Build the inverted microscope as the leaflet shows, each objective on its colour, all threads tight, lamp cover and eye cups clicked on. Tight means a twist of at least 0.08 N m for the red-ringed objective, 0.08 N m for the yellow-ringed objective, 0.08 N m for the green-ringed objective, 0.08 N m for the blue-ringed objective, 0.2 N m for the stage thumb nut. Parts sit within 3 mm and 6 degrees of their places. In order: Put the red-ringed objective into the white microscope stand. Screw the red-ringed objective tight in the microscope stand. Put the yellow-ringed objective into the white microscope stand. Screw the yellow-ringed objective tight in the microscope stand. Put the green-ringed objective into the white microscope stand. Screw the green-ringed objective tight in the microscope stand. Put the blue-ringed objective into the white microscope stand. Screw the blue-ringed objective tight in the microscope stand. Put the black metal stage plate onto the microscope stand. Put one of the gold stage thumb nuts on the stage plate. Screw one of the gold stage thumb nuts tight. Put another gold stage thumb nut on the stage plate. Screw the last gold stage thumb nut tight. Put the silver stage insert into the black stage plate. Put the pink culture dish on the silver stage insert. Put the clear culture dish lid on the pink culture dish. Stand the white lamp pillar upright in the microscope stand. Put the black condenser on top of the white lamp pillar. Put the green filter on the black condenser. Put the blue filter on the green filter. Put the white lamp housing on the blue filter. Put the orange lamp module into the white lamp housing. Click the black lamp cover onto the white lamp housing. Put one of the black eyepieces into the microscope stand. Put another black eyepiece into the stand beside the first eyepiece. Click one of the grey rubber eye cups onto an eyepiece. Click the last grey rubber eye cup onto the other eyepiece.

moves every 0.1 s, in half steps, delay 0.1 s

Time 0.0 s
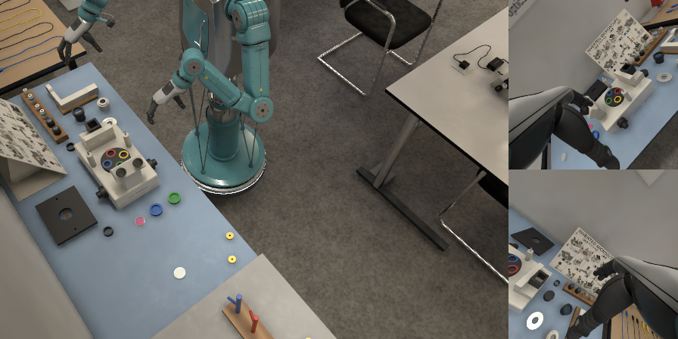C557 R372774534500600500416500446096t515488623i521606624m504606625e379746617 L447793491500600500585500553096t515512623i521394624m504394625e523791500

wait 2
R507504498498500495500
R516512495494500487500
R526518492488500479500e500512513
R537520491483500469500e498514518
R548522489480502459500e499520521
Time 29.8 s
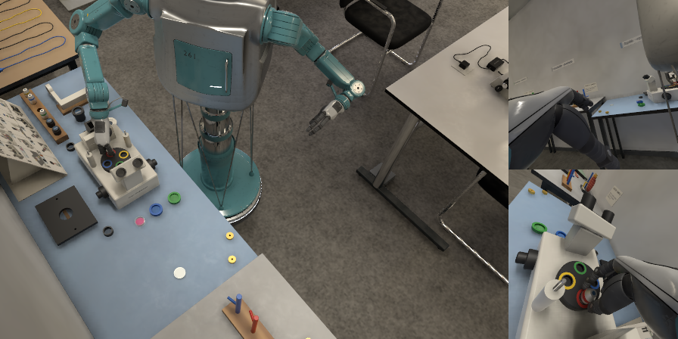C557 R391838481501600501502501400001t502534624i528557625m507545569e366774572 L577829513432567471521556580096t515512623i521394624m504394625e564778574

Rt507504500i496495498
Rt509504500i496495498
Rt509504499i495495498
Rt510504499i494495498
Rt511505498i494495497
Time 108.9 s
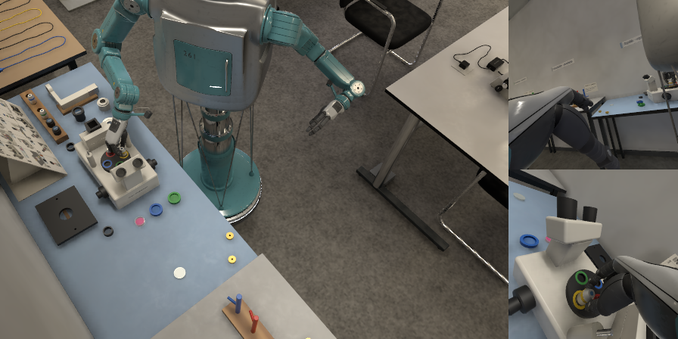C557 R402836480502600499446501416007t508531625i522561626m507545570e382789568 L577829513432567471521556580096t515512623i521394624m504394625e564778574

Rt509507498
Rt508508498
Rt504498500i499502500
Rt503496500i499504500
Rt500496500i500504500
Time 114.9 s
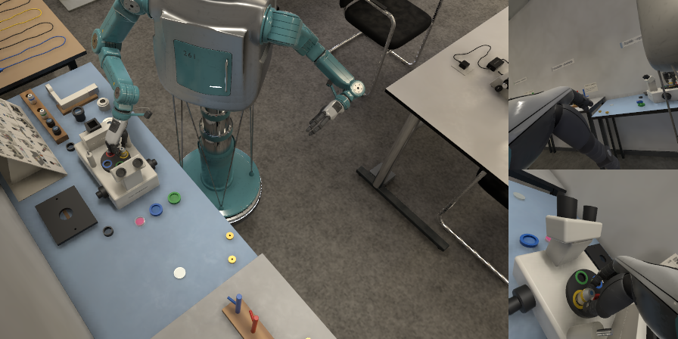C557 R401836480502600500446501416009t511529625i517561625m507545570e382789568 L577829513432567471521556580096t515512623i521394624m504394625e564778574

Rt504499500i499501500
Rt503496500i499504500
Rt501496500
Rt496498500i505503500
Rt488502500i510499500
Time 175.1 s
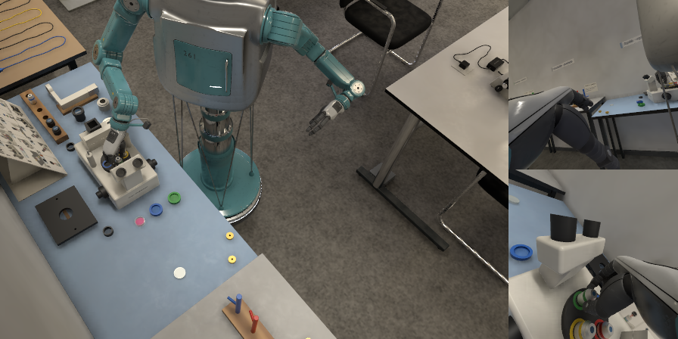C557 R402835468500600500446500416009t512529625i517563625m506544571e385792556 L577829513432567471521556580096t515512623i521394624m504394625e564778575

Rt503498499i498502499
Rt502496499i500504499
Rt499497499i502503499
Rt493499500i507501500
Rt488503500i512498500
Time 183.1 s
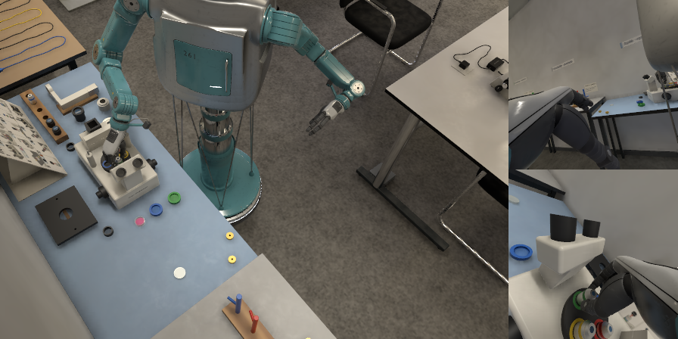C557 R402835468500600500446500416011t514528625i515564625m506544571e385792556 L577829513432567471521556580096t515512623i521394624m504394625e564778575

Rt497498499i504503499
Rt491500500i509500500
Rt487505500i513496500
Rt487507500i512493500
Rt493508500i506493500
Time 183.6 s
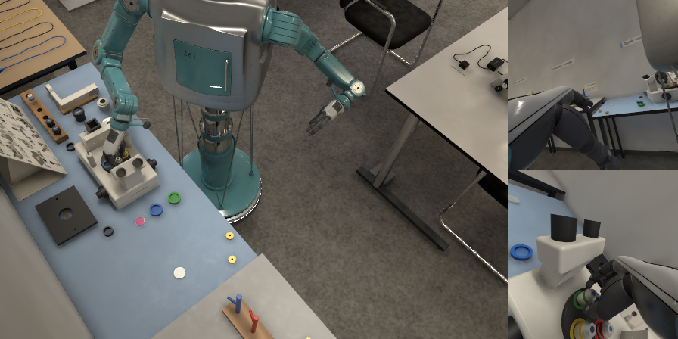C557 R402835468500600500446500416009t503529624i528563625m506544571e385792556 L577829513432567471521556580096t515512623i521394624m504394625e564778575

Rt500508500i499492500
Rt506509500i495491499
Rt508506500i495493499
hold
Rt508505499i496496498
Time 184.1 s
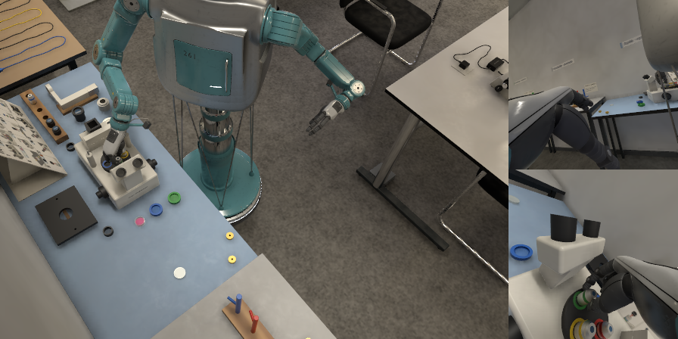C557 R402835468500600500446500416001t502534625i527557625m506544571e385792556 L577829513432567471521556580096t515512623i521394624m504394625e564778575

Rt508505499i495496498
Rt510504498i495496497
Rt510505498i494496497
Rt510506498i494495498
Rt510507498i495494498
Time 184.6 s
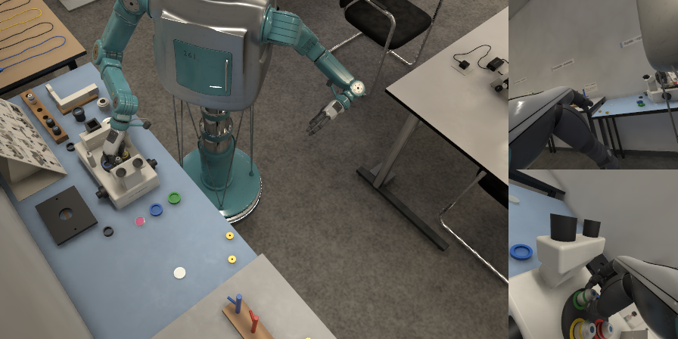C557 R402835468500600500446500416008t508530624i520562625m506544571e385792556 L577829513432567471521556580096t515512623i521394624m504394625e564778575

Rt509508498i496493498
Rt505500500i497500500
Rt503498500i498502500
Rt502496500i500504500
Rt499497499i502503499
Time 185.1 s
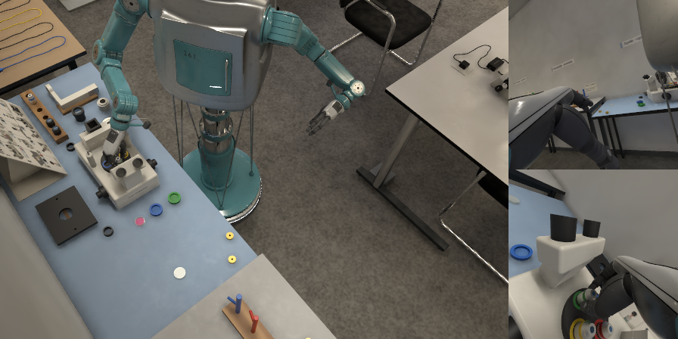C557 R402835468500600500446500416012t515527625i515565625m506544571e385792556 L577829513432567471521556580096t515512623i521394624m504394625e564778575

Rt493499499i506501499
Rt487503500i511497500
Rt486507500i513494500
Rt491508500i509493500
Rt498509499i502493499
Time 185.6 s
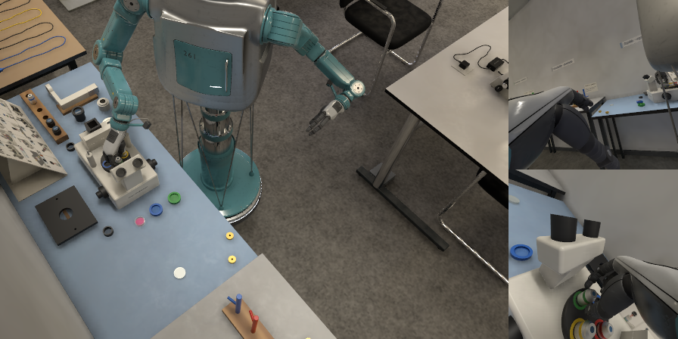C557 R402835468500600500446500416007t501530624i530562625m506544571e385792556 L577829513432567471521556580096t515512623i521394624m504394625e564778575

Rt505509500i497492499
Rt507509499i495491498
Rt508506500i496494499
Rt508505499i496496498
Rt508504499i495496498
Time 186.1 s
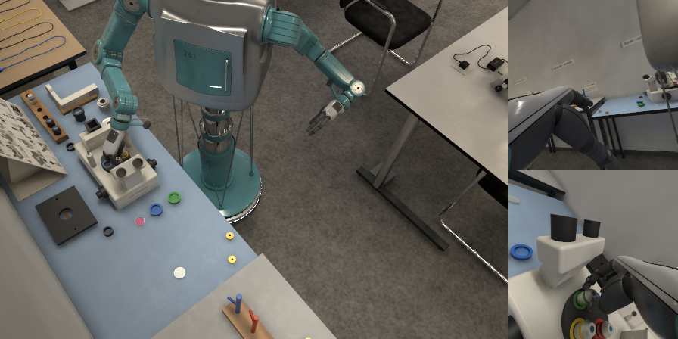C557 R402835468500600500446500416002t503534624i527557625m506544571e385792556 L577829513432567471521556580096t515512623i521394624m504394625e564778575

Rt509504499i495496498
Rt510505499i495496498
Rt510506498i494495498
Rt510507498i494495498
Rt510508498i495494498
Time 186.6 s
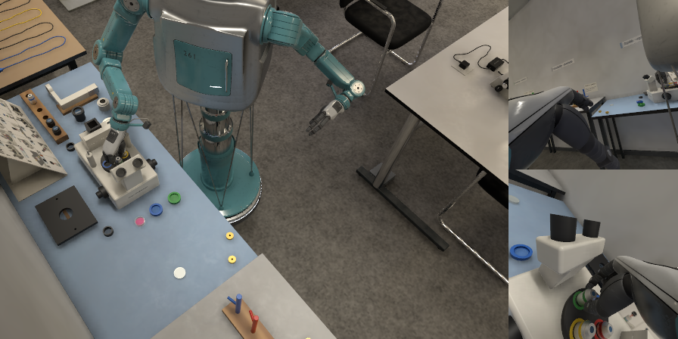C557 R402835468500600500446500416008t510530624i519562625m506544571e385792556 L577829513432567471521556580096t515512623i521394624m504394625e564778575

Ri497493498
Rt504500500i498501500
Rt502497499i499504499
Rt500496499i500504499
Rt496498499i505503499
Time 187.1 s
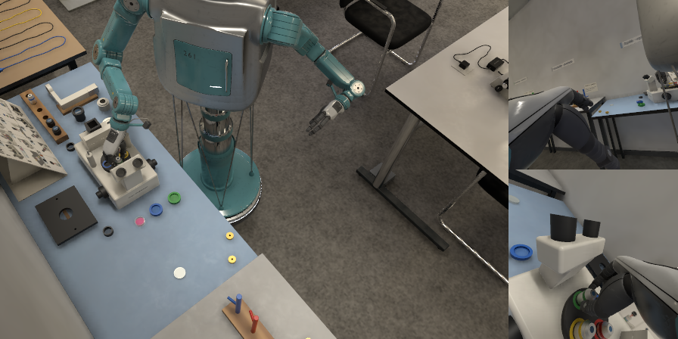C557 R402835468500600500446500416013t515527624i516566625m506544571e385792556 L577829513432567471521556580096t515512623i521394624m504394625e564778575

Rt490501500i510499500
Rt486505500i513495500
Rt488507500i511493500
Rt495508500i505493500
Rt502509500i498492499
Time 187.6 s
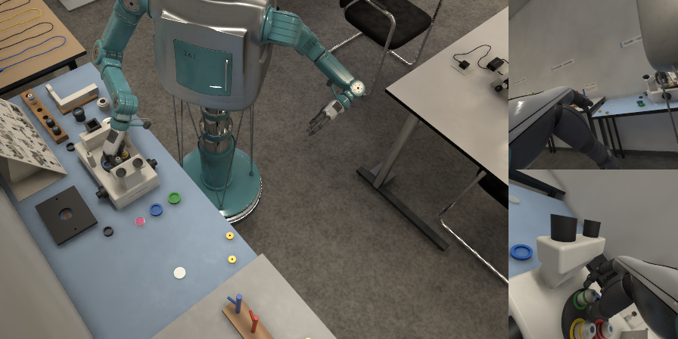C557 R402835468500600500446500416005t500532624i530561625m506544571e385792556 L577829513432567471521556580096t515512623i521394624m504394625e564778575

Rt507509499i495491498
Rt508506500i495493499
Ri496495499
Rt508504499i496496498
Rt508505499i495496498
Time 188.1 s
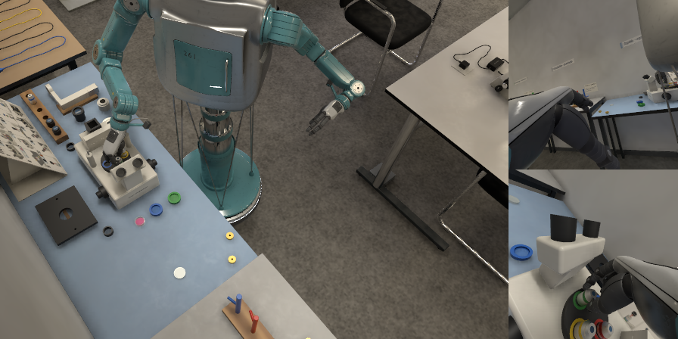C557 R402835468500600500446500416002t503534624i527558625m506544571e385792556 L577829513432567471521556580096t515512623i521394624m504394625e564778575

Rt510505499i495496498
Rt510505498i494496498
Rt510506498i494495498
Rt510507498i494494498
Rt509508498
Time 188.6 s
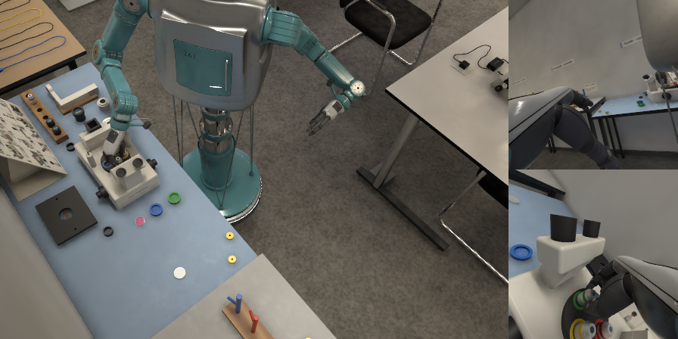C557 R402835468500600500446500416009t511529625i518562625m506544571e385792556 L577829513432567471521556580096t515512623i521394624m504394625e564778575

Rt504501500i497500500
Rt502498499i499503499
Rt501496499i500504499
Rt498497499i503503499
Rt492500500i508501500
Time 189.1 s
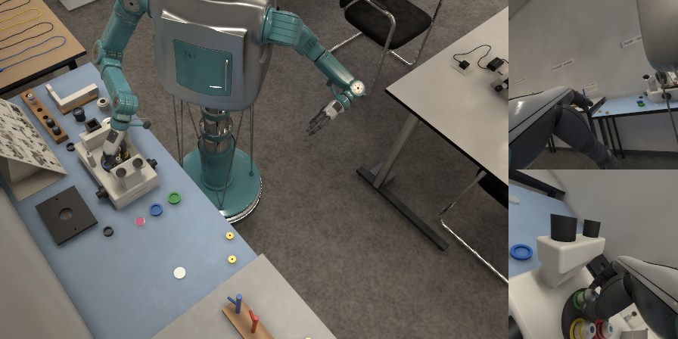C557 R402835468500600500446500416014t515526624i516566625m506544571e385792556 L577829513432567471521556580096t515512623i521394624m504394625e564778575

Rt487504500i512497500
Rt487507500i513494500
Rt492508500i507493500
Rt500508500i501492500
Rt505509500i496491499
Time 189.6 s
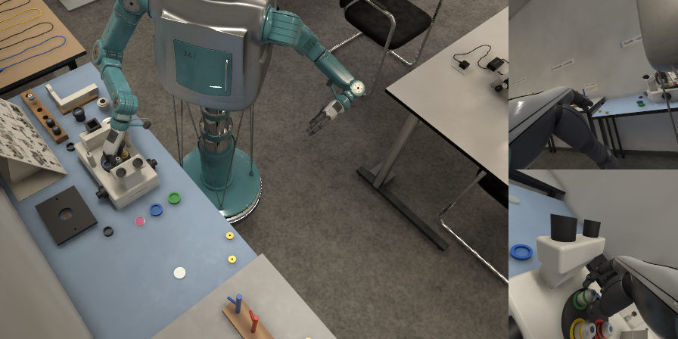C557 R402835468500600500446500416003t500533624i530560625m506544571e385792556 L577829513432567471521556580096t515512623i521394624m504394625e564778575

Rt507509499i495491498
Rt507505500i496495499
Rt508505499i496496498
Rt509504499i496496498
Rt509504499i495496498
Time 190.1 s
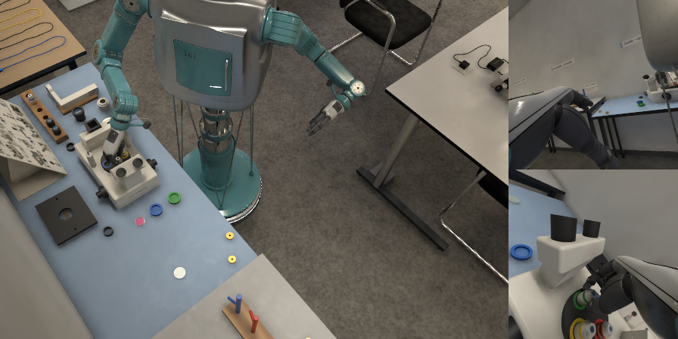C557 R402835468500600500446500416003t504533624i526558625m506544571e385792556 L577829513432567471521556580096t515512623i521394624m504394625e564778575

Rt510505499i494496498
Rt510506498i493495497
Rt510507498
Rt509508498i495493498
R500500500i498493498
